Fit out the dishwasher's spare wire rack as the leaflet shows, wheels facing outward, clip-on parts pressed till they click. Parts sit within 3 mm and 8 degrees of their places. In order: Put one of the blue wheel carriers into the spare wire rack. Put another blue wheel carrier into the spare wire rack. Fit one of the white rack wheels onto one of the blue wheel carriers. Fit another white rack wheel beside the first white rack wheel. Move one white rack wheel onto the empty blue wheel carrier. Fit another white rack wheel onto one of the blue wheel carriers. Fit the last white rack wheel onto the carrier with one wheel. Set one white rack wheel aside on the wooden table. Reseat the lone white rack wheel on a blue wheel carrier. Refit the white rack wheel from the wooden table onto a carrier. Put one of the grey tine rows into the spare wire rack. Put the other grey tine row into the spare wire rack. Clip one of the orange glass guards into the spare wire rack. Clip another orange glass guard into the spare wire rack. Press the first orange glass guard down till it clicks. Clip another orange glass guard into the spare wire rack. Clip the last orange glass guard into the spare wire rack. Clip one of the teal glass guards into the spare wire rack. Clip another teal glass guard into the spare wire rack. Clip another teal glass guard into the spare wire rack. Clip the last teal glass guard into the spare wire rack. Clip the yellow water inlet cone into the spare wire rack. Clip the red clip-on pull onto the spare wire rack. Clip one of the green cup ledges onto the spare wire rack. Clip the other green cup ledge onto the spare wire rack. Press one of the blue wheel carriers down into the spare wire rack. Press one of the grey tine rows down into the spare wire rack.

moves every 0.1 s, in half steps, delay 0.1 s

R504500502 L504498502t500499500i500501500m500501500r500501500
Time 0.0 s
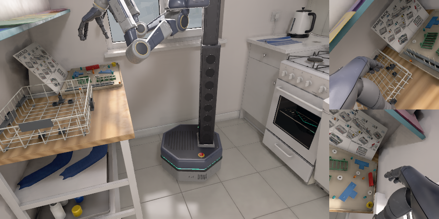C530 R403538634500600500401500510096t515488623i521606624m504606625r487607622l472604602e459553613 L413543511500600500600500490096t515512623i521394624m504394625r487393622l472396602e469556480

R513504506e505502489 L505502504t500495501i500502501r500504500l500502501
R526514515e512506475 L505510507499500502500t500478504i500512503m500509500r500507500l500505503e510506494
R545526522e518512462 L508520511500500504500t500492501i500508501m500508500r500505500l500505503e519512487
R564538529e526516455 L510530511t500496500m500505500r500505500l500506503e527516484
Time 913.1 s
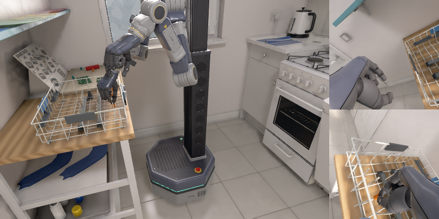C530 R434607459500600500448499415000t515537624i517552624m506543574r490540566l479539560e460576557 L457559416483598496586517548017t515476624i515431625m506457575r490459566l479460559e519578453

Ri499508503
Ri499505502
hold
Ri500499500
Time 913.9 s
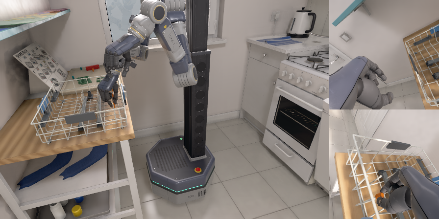C530 R434610459500600500448500415001t515535625i515560626m506543574r490540566l479539560e460577557 L457559415483599496586517548017t515476624i515431625m506457575r490459566l479460559e519578453

Ri500496499
Rt500503499
Rt501506498i501495498l500500499
Rt501512496i502490496m500500497r500500498l500501498
Rt502516495i503486495r500500497l501500497
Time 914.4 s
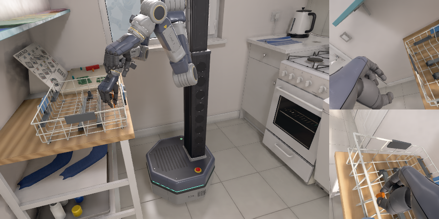C530 R434611459500600500448500415001t515535624i516558625m506543574r490540566l479539559e460577557 L457559415483599496586517548017t515476624i515431625m506457575r490459566l479460559e519578453

R502500501t501513496i502488496m500500497l501501497
R502502501t501511497i501489497m500500497r500500497
Rt501510497i501491497m500500497r500500497l501500498
Rt501510497m500500497l500500498
Rt501509497i501492497m500500497r500500497l500500498
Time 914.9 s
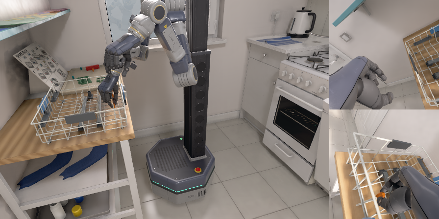C530 R434611459500600500448500415000t515536624i516558625m506544569r490540561l479540555e460577557 L457559415483598496586517548017t515476624i515431625m506457575r490459566l479460559e519578453

R503498504i501493498m500500497l500500498
R503494504m500500497r500501497l500501498
R502490501t501508498m500500497
R502488501m500501498l500501499
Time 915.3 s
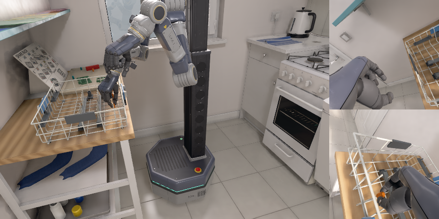C530 R434611459500600500448500415000t515536624i516559626m506544565r490541558l479540553e461577557 L457559415483599496586517548017t515476624i515431625m506457575r490459566l479460559e519578453

Rr499501499l500501499
Rr499502499
Rt502507498
hold
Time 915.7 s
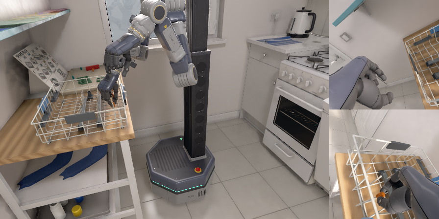C530 R434609459500600500448500415001t515536624i516559626m506545564r490542557l478541552e460576557 L457559415483599496586517548017t515476624i515431625m506457575r490459566l479460559e519578453

R501496503
R501488503
R501480503
R501478503
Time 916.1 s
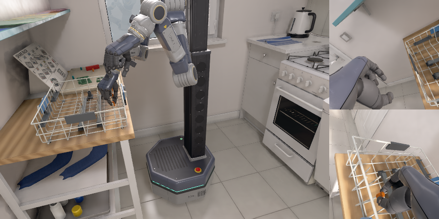C530 R434608459500600500448500415001t516536624i516559626m506545564r490543557l478542552e460576557 L457559415483599496586517548017t515476624i515431625m506457575r490459566l479460559e519578453

R501482503
R501486503
R501490503
hold
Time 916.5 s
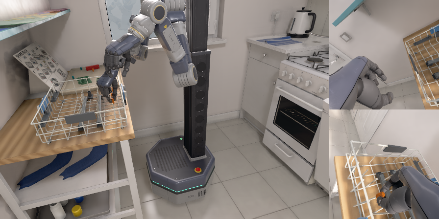C530 R434604459500600500448500415001t516536624i516559626m506545564r490543557l478542552e460576556 L457559415483599496586517548017t515476624i515431625m506457575r490459566l479460559e519578453

hold
hold
R501504503
R500508504
R500512504
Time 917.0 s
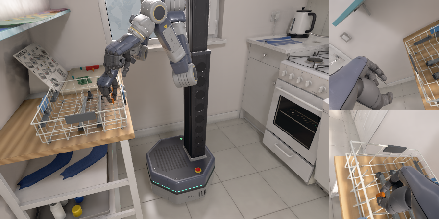C530 R434605459500600500448500415001t516536624i516559626m506545564r490543557l478542552e460576556 L457559415483599496586517548017t515476624i515431625m506457575r490459566l479460559e519578453

R501512503
R502512501
R502510501
R503506504
